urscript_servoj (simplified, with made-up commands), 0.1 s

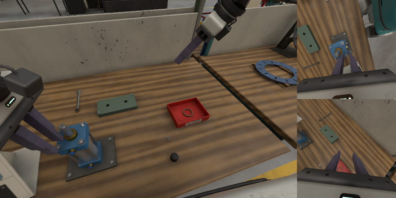R joints 123 57 -109 99 -69 67 -6, 539 -226 259, 35 35 -87, 70 -71 0, 50. L joints 131 51 -109 131 118 -84 -22, 309 184 204, 0 0 -100, -99 12 0, 21. Torso joints 366. Base. Camera 147 -16 493, 66 -14 -74, -20 -98 0
right: servoj([2.1462, 1.0028, -1.9051, 1.7285, -1.1985, 1.1611, -0.0966])
right: rq_move(156)
left: servoj([2.2787, 0.8876, -1.8976, 2.2943, 2.0531, -1.4714, -0.3812])
left: rq_move(213)
set_torso([0.366])
set_base([0.000, 0.000, 0.0000])

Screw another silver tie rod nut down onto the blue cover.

left: servoj([2.3343, 0.8723, -1.9695, 2.2995, 2.0634, -1.4271, 0.1001])
